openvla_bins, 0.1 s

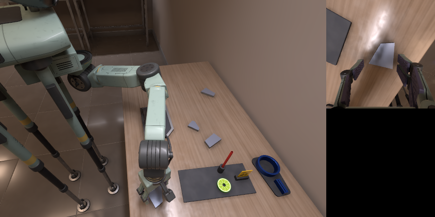R -27 283 587, -2 69 72, -81 41 -41, 77. Base. Camera 650, 2 -69 -72

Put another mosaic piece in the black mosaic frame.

128 129 129 128 128 128 163 128 128 128
